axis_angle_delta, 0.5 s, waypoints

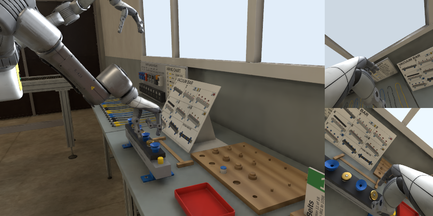R 474 -523 121, 0 0 -100, 98 -20 0, 31, tips 13 18 134, 16 83 135, 6 47 80, -11 44 71. L 674 -29 506, 0 0 -100, -100 0 0, 104, tips 9 10 133, 25 -112 135, 6 -113 135, -11 -113 131. Camera 85 -1242 415, 51 82 -24, 84 -54 -5

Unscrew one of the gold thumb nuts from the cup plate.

right position: 0.1 -0.1 -2.9; gripper: 3.1; thumb: 0.0 0.0 0.0; index: -0.1 0.0 0.0; middle: 0.0 0.0 0.0; ring: 0.0 0.0 0.1
left position: 0.0 0.0 0.0
